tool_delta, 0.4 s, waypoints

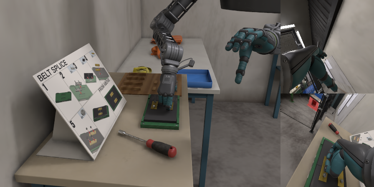R 106 457 913, 2 100 8, -31 8 -95, 0, tips 15 35 107, 19 56 108, 6 45 63, -10 44 56. L 224 179 588, -54 57 -61, 38 82 42, 96, tips 15 12 123, 21 -106 124, 4 -106 125, -13 -107 122. Base. Camera 479, -1 39 92, 100 2 0

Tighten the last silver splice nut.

R499500500500500500507t500495501i499505500m500500502r500499502 L500500500t500500500i500500500m500500500 B500500500
